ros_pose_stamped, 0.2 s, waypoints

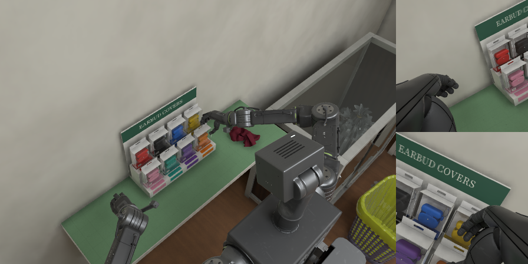R 601 -271 1053, 28 31 -91, 96 -4 29, 41, tips 12 12 105, 17 66 106, 3 65 105, -11 66 103, -23 68 92. L 478 202 1103, 11 -29 -95, -99 -3 -10, 81, tips 13 20 98, 18 -98 99, 4 -99 100, -10 -99 97, -24 -96 79. Base. Camera -88 467 2207, 46 -46 -76, -68 -73 3
right_pose: {position: {x: 0.6007, y: -0.2706, z: 1.0529}, orientation: {x: -0.687, y: -0.694, z: -0.216, w: 0.009}}
right_gripper: {position: 0.0411}
right_thumb: {thumb_x: 0.0120, thumb_y: 0.0117, thumb_z: 0.1045}
right_index: {index_x: 0.0173, index_y: 0.0655, index_z: 0.1057}
right_middle: {middle_x: 0.0028, middle_y: 0.0653, middle_z: 0.1055}
right_ring: {ring_x: -0.0111, ring_y: 0.0662, ring_z: 0.1025}
right_little: {little_x: -0.0234, little_y: 0.0677, little_z: 0.0918}
left_pose: {position: {x: 0.4784, y: 0.2024, z: 1.1025}, orientation: {x: 0.705, y: -0.691, z: 0.143, w: 0.069}}
left_gripper: {position: 0.0806}
left_thumb: {thumb_x: 0.0130, thumb_y: 0.0198, thumb_z: 0.0980}
left_index: {index_x: 0.0178, index_y: -0.0983, index_z: 0.0986}
left_middle: {middle_x: 0.0035, middle_y: -0.0987, middle_z: 0.1003}
left_ring: {ring_x: -0.0100, ring_y: -0.0995, ring_z: 0.0970}
left_little: {little_x: -0.0237, little_y: -0.0963, little_z: 0.0795}
base: {forward: 0.0000, left: 0.0000, turn_left: 0.000}

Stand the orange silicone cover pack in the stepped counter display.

right_pose: {position: {x: 0.5437, y: -0.2394, z: 1.0736}, orientation: {x: -0.684, y: -0.691, z: -0.234, w: 0.009}}
right_gripper: {position: 0.0490}
right_thumb: {thumb_x: 0.0130, thumb_y: 0.0085, thumb_z: 0.1045}
right_index: {index_x: 0.0172, index_y: 0.0687, index_z: 0.1056}
right_middle: {middle_x: 0.0029, middle_y: 0.0695, middle_z: 0.1055}
right_ring: {ring_x: -0.0101, ring_y: 0.0694, ring_z: 0.1025}
right_little: {little_x: -0.0234, little_y: 0.0714, little_z: 0.0918}
left_pose: {position: {x: 0.4788, y: 0.2029, z: 1.1020}, orientation: {x: 0.705, y: -0.691, z: 0.143, w: 0.069}}
left_thumb: {thumb_x: 0.0131, thumb_y: 0.0187, thumb_z: 0.0988}
left_index: {index_x: 0.0179, index_y: -0.0982, index_z: 0.0986}
base: {forward: 0.0001, left: 0.0000, turn_left: -0.001}
